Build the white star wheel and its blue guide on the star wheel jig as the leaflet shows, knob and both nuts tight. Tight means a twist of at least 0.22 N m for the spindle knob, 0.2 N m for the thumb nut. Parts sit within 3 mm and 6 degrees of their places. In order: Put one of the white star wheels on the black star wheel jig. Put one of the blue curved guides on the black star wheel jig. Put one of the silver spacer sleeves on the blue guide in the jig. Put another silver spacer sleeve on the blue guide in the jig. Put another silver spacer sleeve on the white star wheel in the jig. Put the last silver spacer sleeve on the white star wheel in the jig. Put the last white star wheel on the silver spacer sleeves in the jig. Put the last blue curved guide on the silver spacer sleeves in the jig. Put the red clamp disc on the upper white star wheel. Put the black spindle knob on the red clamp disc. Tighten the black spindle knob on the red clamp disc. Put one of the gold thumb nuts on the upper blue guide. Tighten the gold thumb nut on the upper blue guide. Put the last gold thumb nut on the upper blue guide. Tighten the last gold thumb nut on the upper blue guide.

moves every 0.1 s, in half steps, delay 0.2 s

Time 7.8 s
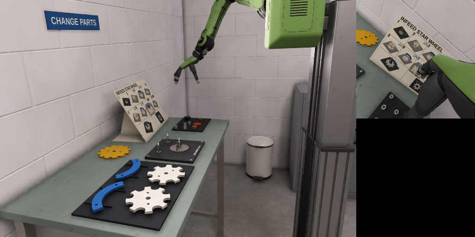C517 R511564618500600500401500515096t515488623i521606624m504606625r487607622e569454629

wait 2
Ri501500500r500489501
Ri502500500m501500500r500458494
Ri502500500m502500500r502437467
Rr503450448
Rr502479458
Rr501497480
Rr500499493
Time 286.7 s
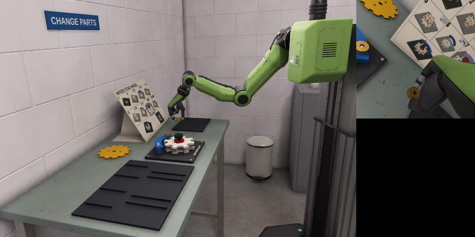C517 R494609593520598509403519515011t515527624i515564625m507544567r490542559e577582591

R459498402496464507500t501508499i501491498m500501498r500500498
R462500402498464508500t501509498i501490497m500501498
R462500402499462509500t501511497i501490497m500501498r500501498
R466500404500464512500i501489497m500500498
R468500403500464512500
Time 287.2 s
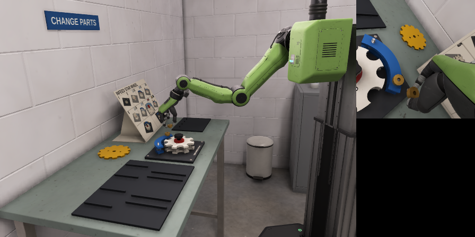C517 R484609571512599511402514485011t515528624i515563625m507545565r490542558e572578579

R471500402502464513500r500500499
R472498405502466513500
R477500413502468513500
R483504421503472511500
R489512436503478511500
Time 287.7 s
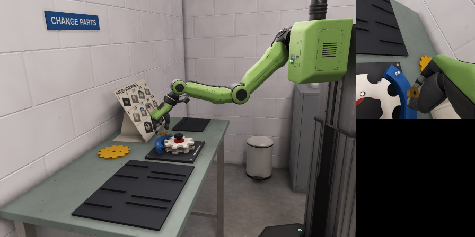C517 R475609546498599515411505455011t515528624i515563626m507545563r490543556e568573565

R493512452502484508500
R499510474t501509498i501490497
Rt501506499i501494498
Rt501504499i501496499m500500501r500500501
Rm500500502r500499502
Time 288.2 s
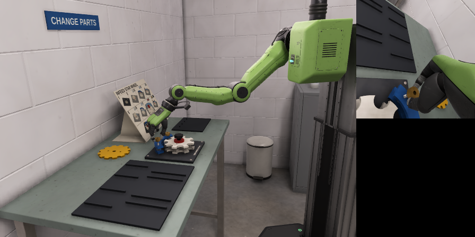C517 R472612534489598516419501442011t515528624i515563625m507545563r490543556e567569558

R500500500500500500500t500505499m500500503r500499503
R500500500501500498500
R502500501500500496500
R502502501
R502504501
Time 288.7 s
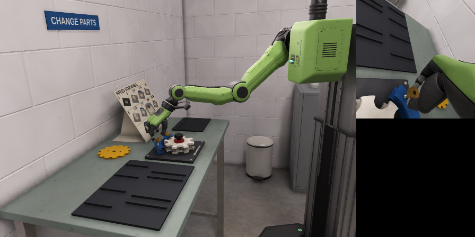C517 R473612534491598516419502442012t515528624i516564626m507545566r490542559e566569558

R500508500
R500510500
R500510500
R502510501
hold
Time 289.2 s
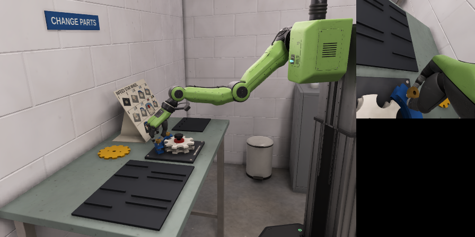C517 R473614534491598516419502442012t515528624i516564626m507545566r490542559e566569558

hold
R500500500
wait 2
Rt501503499i500496499m500500501
R500500500498502499500t500501500i500499500
R502502501494510499500t500499500i500501500m500500499
R503504502487520499500t500498500i500502500m500500499
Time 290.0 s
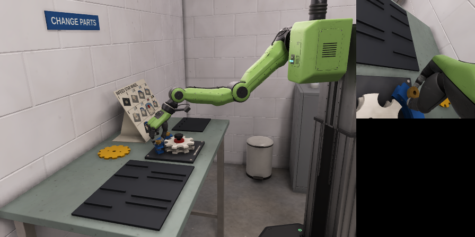C517 R473615534491598516419502442012t515528624i515564626m507545566r490542559e566569559

R506506501480526498500t500497500i500503500
R506506501479528497500t500495500i500504500
R504504500479530497500t500494500i500509499m500499503r500499503
R504504500479530497500i500507499m499500506r500499505
R503502502478530499500t500497500i500504500m499500506r500499505
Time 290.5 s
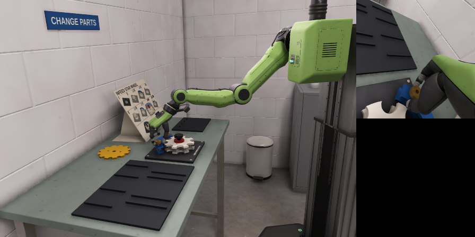C517 R474616534495600503409497460019t515523624i515569626m507544566r490542559e569572559

R505502503478530499500m500500505r500499504
R505502503477528496500i500499500
R503502502477528496500
R503502502476528498500m500500501
R502502504476528498500
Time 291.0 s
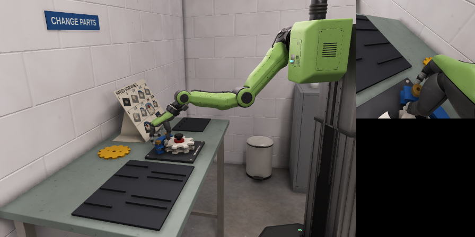C517 R475616534496599484401494486024t514520624i515575625m507544573r490540565e572576561

R504502505476528498500
R503500506476528498500
R503498506475528499500
R503496506475528499500
R505496507478526499500
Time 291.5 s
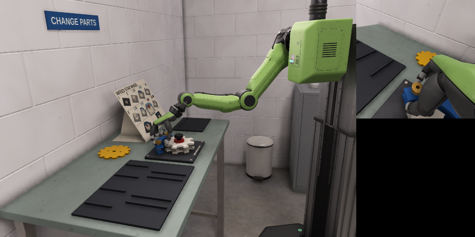C517 R476616533491593464401496513025t515519624i516576625m507544574r490540566e576580562

R506494510480520498500i499497500
R515494518491512499500i499495500
R528496523498504499500
R539500513i500493499
R538500494497500501500i501493499
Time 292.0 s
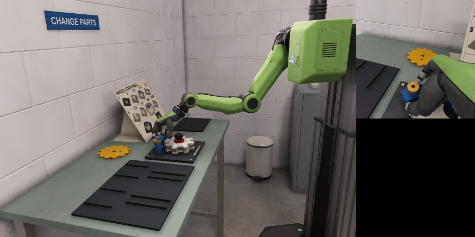C517 R478615536485587453405500531026t515519624i514578626m507544574r490540566e580584563

R526500476494500503500i501496499
R512502463492500502500i501500500
R492502463492500502500i500502500
R474502469495500501500i500504501
R463502483
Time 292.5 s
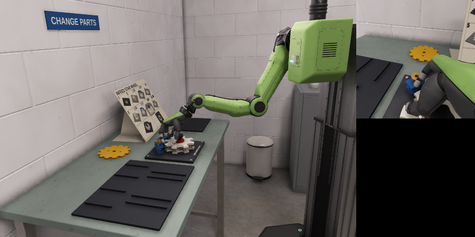C517 R485615532484584449405500531023t515519624i515571625m507544574r490540566e588588562

R460504502504500498500i499510502
R467504525508500498500i498512501
R483504541511500497500i497514501
R505504547509500496500i497512500
R523500544506502497500
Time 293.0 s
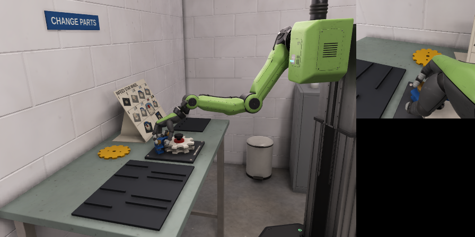C517 R477615530484585450405499530024t515519624i517573626m507544574r490540566e581583561

R536500521i499499500
R537500496497500501500i500495500
R525502473495500501500i501494500
R512500463492500502500i501495500
R493498461491500504500i502496500
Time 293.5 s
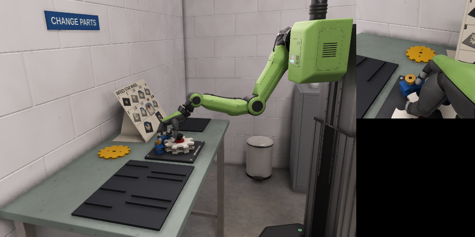C517 R484615536484586452405500531027t515519624i514578625m507544574r490540566e586587564

R475498460494500503500
R462498473
R457502494503498499500i500507501
R465502524508500498500i500509501
R482500543509500496500i499510501
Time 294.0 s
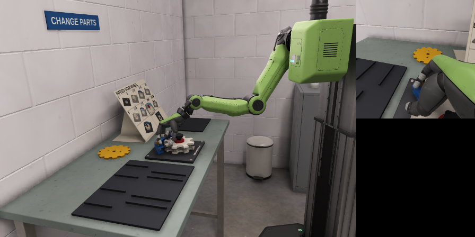C517 R480615528483583448405500531021t515519624i516567624m507544574r490540566e585586560

R505500547509500496500i498510501
R523500544506502497500i498504500
R535500523i498498500
R536500498497500501500i499496500
R524502475494500503500i500495500
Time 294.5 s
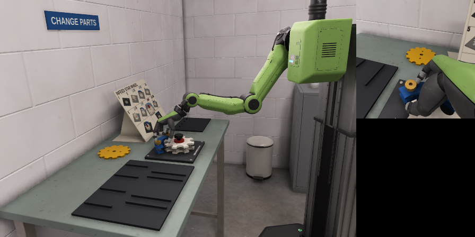C517 R480615537485587453405500531027t515519624i515580626m507544574r490540566e582585564

R512504463492500502500
R493506457492498502500i502495499
R472506456495498501500i502497500
R460502472
R459504495501500498500i500508501
